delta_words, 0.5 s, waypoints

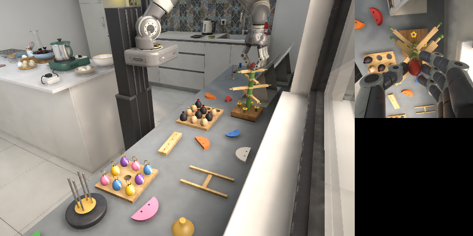R 402 342 1216, 0 100 0, 75 0 -66, 24, tips 0 -23 175, 30 19 177, 0 24 178, -30 20 177. Base. Camera 1451, -2 48 88, 100 3 0

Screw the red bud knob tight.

R right 2 down 1 away 1 cw 56 close 15t500506498i500499500m500493498r500499500 B500500500
